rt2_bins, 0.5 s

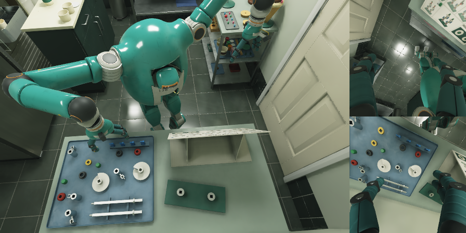R 319 -384 283, 0 0 -100, 8 100 0, 105, tips 0 -60 147, 12 61 148, -12 61 148. L 300 321 360, 0 0 -100, 0 -100 0, 126, tips 0 75 145, 12 -74 147, -12 -74 147. Base. Camera 703 -310 939, -44 26 -86, 55 84 -3

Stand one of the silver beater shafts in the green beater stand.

0 155 102 112 128 129 188 90 128 137 128 128 119 128 128 119 128 128 128 128 128 128 128 0 128 128 128 128 128 128 128 128 128 128 128 128
